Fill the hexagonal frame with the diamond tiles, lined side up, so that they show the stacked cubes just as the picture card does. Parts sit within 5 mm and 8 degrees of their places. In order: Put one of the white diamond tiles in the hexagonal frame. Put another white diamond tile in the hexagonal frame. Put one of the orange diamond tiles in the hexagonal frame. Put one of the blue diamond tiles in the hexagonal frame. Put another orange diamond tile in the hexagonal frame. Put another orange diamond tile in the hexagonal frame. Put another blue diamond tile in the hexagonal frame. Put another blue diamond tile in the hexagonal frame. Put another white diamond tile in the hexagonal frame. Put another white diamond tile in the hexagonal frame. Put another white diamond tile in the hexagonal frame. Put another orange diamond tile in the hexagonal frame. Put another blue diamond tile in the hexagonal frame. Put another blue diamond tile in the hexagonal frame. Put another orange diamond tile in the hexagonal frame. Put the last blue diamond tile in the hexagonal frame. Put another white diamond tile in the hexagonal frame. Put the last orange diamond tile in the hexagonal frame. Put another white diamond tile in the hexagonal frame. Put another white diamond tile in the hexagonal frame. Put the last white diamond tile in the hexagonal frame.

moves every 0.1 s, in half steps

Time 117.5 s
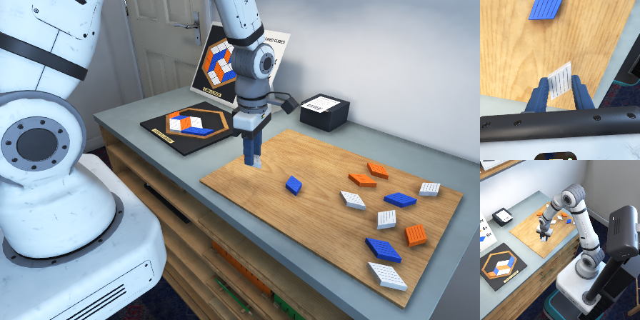C532 R510599402500600499455499411033e478459373

R451502597502494502500
R451500597502494500500
R451500595500494500500
R451500595500494502500
R451500595502494502500
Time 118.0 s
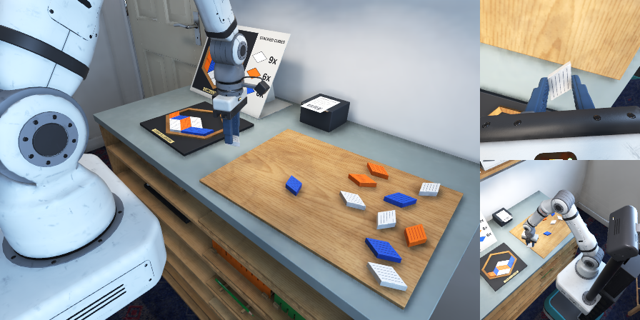C532 R496599430500600499461499408033e470463387

R451500595502494500500
R451498595
R454500590500496502500
R459500583500496502500
R463502574502496500500
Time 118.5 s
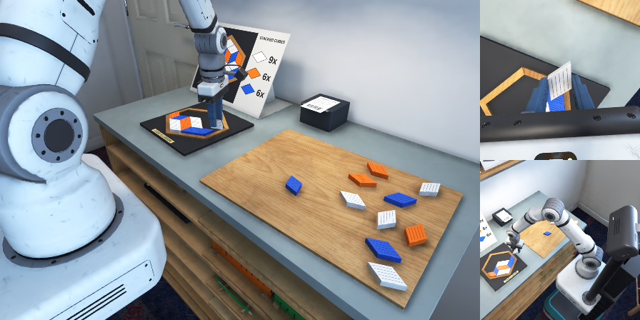C532 R484599455500600499464499407033e463470399

R467506563502496500500
R472512551
R479516544
R484522530
R490522519
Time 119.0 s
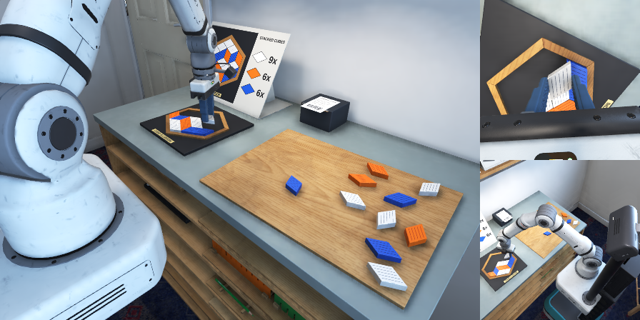C532 R477603468500600499466499406033e459477407

R495518507
R498512502
R500506500500498500500
hold
hold
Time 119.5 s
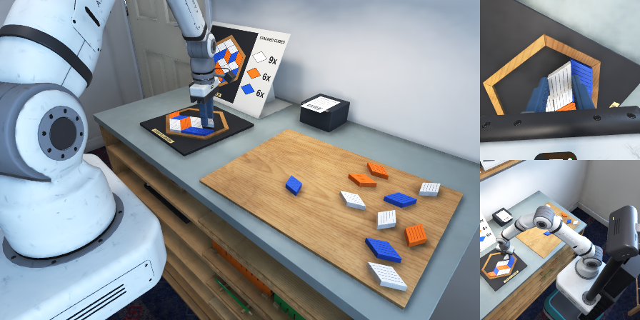C532 R477606469500600499467500406033e459479408

hold
R502502500
R502504500
R502506500
R500508500
R500512500
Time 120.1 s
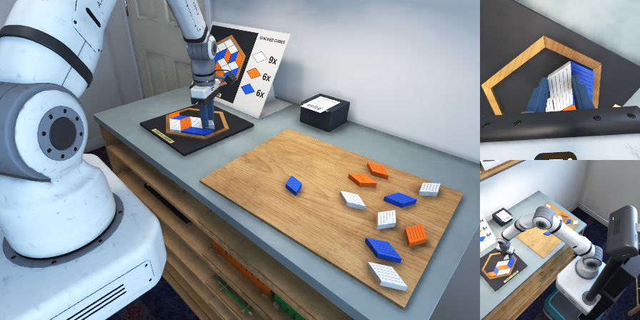C532 R477607469500600499467500406033e460480409

R500512500
R500510500
R498506498
hold
R498502498
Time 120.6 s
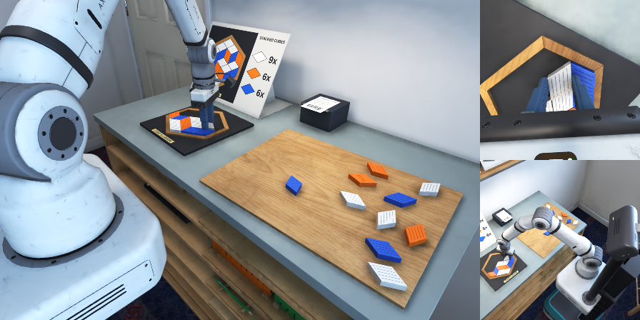C532 R477609469500600500467500406033e460481410

R498500498
hold
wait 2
R500500500500500500508
hold
hold
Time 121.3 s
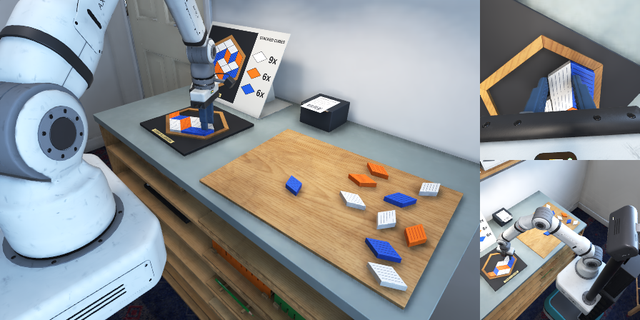C532 R477609469500600500467500406040e460481410

hold
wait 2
R500494500
R500486500
R502474498
R509464494500500500504
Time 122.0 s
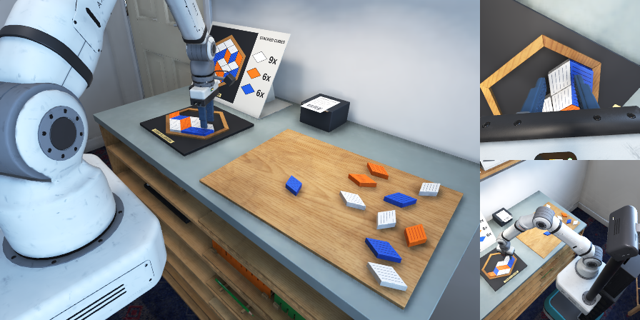C532 R477607469500600499467499406041e459480409

R527464482
R546472466500498500500
R566484453
R576492447500496500500
R582496443500496500500
